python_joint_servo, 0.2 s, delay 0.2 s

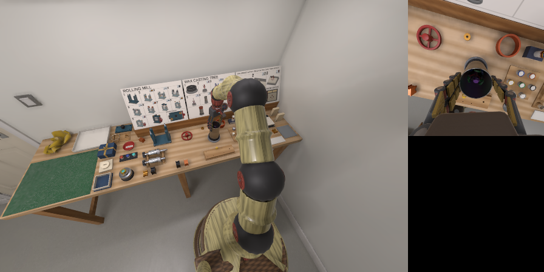R joints 10 27 23 78 0 52 -26, 679 -117 144, 0 0 -100, 26 -96 0, 75. Torso joints 255. Camera 52 167 890, 59 -19 -79, -30 -95 0
arm.servo_j([0.179, 0.473, 0.402, 1.358, -0.001, 0.902, -0.446])
arm.gripper.move(0.075)
torso.move(0.255)

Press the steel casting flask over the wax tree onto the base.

arm.servo_j([0.179, 0.481, 0.407, 1.355, -0.002, 0.892, -0.449])
arm.gripper.move(0.062)
